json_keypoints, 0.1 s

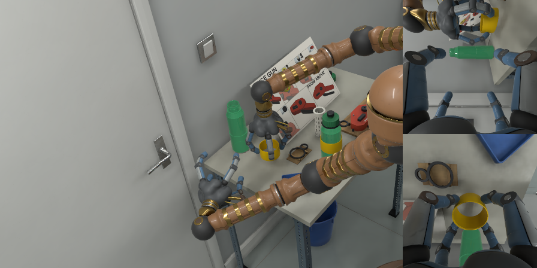R 699 -8 67, 0 0 -100, 72 69 0, 74, tips 0 -47 179, 47 0 179, 0 47 179, -47 0 179. L 745 218 127, 45 -89 0, -63 -32 -71, 149, tips 0 85 179, 85 0 179, 0 -84 178, -85 0 179. Base. Camera -222 1047 1363, 60 -48 -64, -73 -66 -19
{"right": {"points": [698.9, -7.8, 187.4, 664.9, -40.4, 67.4, 733.1, 24.8, 67.4], "thumb": [0.0, -46.6, 178.7], "index": [47.5, 0.2, 178.7], "middle": [-0.2, 47.4, 178.5], "ring": [-46.6, 0.2, 178.7]}, "left": {"points": [690.8, 325.5, 127.2, 691.3, 191.4, 67.6, 798.1, 245.2, 187.0], "thumb": [0.0, 84.7, 179.1], "index": [84.9, 0.0, 178.8], "middle": [0.0, -83.9, 178.5], "ring": [-84.9, 0.0, 178.9]}, "base": [0.0, 0.0, 0.000]}

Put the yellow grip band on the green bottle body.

{"right": {"points": [699.7, -8.8, 191.1, 670.8, -36.5, 71.1, 728.5, 18.8, 71.1], "thumb": [0.0, -39.7, 176.3], "index": [36.2, -0.1, 175.3], "middle": [0.1, 36.5, 175.2], "ring": [-36.6, 0.2, 176.2]}, "left": {"points": [690.8, 325.5, 127.3, 691.3, 191.4, 67.7, 798.2, 245.2, 187.1], "thumb": [0.0, 85.0, 178.4], "index": [84.9, 0.0, 178.4], "middle": [0.0, -84.3, 178.4], "ring": [-84.7, 0.0, 178.6]}}
